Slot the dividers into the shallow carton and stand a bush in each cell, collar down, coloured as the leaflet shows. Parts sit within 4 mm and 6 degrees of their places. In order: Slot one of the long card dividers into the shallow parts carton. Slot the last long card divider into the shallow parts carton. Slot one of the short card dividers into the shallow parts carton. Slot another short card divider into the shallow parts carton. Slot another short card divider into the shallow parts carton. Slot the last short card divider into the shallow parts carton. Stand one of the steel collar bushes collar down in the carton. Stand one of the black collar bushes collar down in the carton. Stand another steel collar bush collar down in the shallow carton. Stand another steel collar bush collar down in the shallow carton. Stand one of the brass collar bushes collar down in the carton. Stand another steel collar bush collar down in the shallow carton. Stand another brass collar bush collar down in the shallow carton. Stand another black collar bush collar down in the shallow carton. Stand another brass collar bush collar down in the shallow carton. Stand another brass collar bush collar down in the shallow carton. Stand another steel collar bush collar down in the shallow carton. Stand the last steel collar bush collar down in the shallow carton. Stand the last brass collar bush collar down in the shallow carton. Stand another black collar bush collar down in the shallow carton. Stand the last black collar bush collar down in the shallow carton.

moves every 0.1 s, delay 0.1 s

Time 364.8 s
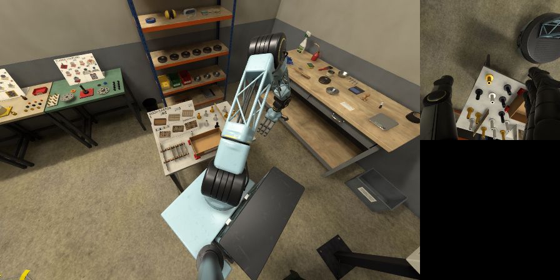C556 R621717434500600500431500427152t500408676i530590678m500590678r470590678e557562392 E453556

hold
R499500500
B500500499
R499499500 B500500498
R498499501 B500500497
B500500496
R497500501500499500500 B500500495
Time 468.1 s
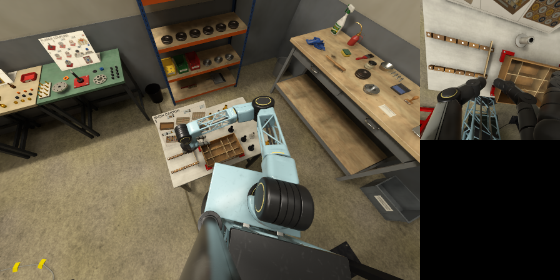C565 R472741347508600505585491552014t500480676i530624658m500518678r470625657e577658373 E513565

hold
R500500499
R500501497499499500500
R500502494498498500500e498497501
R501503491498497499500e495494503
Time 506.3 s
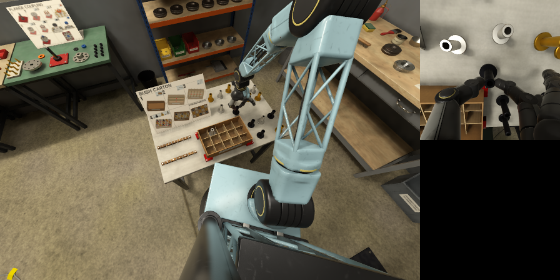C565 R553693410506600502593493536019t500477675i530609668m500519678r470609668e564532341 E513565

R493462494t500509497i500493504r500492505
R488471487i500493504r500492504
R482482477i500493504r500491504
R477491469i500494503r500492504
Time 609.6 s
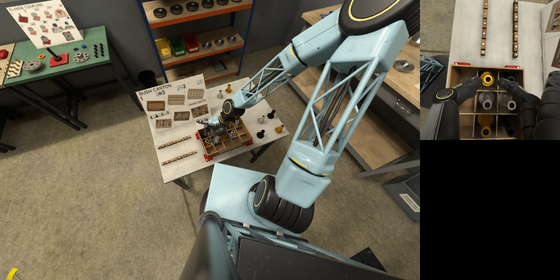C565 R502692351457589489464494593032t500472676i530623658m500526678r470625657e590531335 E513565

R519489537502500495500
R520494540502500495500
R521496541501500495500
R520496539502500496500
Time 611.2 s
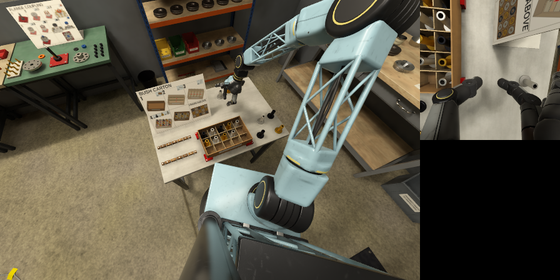C565 R534685419479598497464495593032t500472676i530625657m500527678r470625657e586540345 E513565

R511502542502501496500e496519517
R510502543503501496500e493519517
R507502543503500496500e490520517
R506502543502500496500
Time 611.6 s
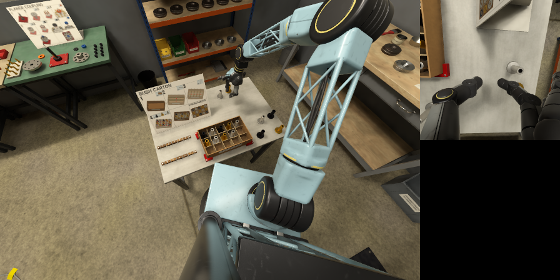C565 R539686437483599499464494593032t500472676i530625657m500527678r470625657e583548353 E513565

R506502543502500495500
R505503544503500495500
R504506543504501495500
R505508541504501494500
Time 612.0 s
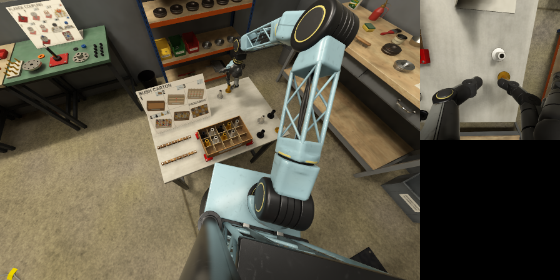C565 R542687456490599501464495593032t500472676i530625657m500527678r470625657e577559361 E513565

R505510534503500494500
R502510522503500495500
R501509512
R499505505
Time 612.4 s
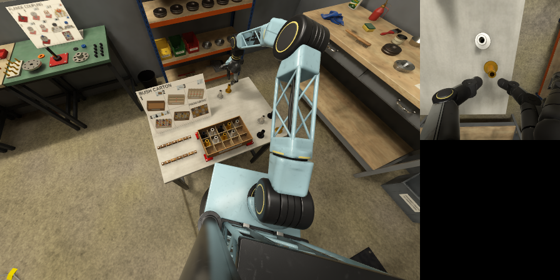C565 R544691468497600505464495593032t500472676i530625657m500527678r470625657e572568366 E513565

R500502502
hold
hold
R500507500t500498500m500501500
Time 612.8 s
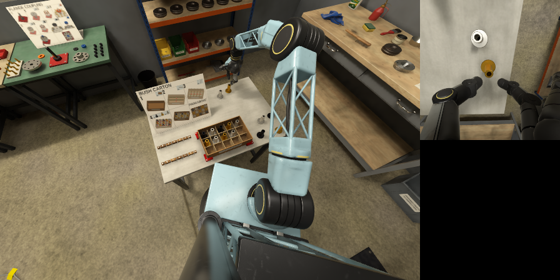C565 R544692470497600506464494593032t500472676i530625657m500527678r470625657e571568367 E513565

R499515501t500496500m500504500
R499521502
R498521502501500499500t500497500
R498517500
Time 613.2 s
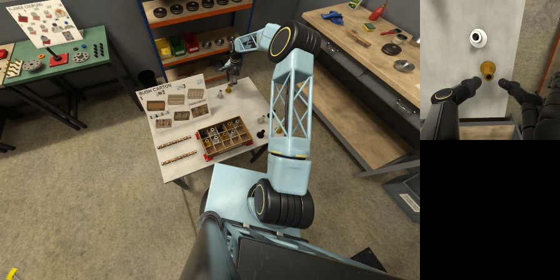C565 R543699470498600506464494593038t500469676i530625657m500530678r470625657e570573369 E513565

R498512499
R500507500
R500503501
hold
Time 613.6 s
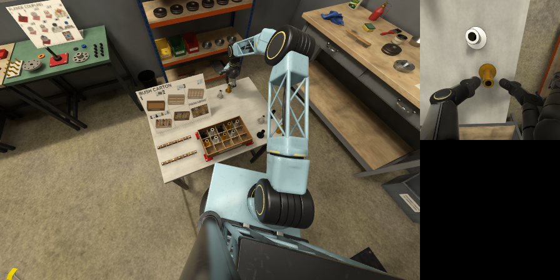C565 R543703470498600506464494593040t500468676i530625657m500530678r470625657e569575370 E513565

hold
hold
R500499498t500504500m500496500
Rt500508500m500493500
R500498498t500506500m500490500
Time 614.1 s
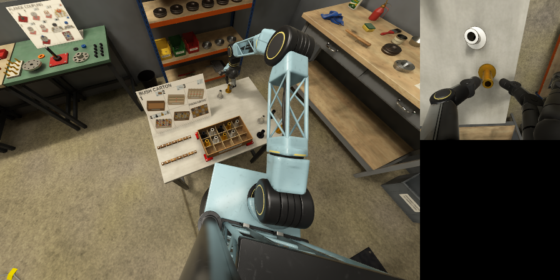C565 R542703470498600506464494593037t500469676i530625657m500529678r470625657e569574370 E513565

Rt500506500m500495500
Rt500506500m500495500
Rt500506499i500498502m500494498r500499501
R500500501t500511496i500493506m500484494r500494505
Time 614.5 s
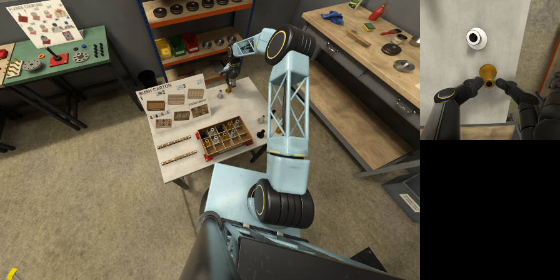C565 R542703470498600506464493593023t500476676i530625657m500521678r470625657e569574370 E513565

Rt500511495m500483493r500493506
Rt500508497i500492506m500489496r500493506
Rt500510497i500492506m500486495r500492506
Rt500512496i500492506m500483494r500492506
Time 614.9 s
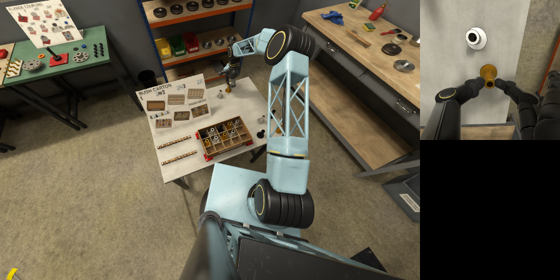C565 R542703470498600506464494593019t500477675i530617663m500519677r470618663e569574370 E513565

Ri500492505m500482494r500492506
Ri500509493r500508493
Ri500510492r500509493
hold
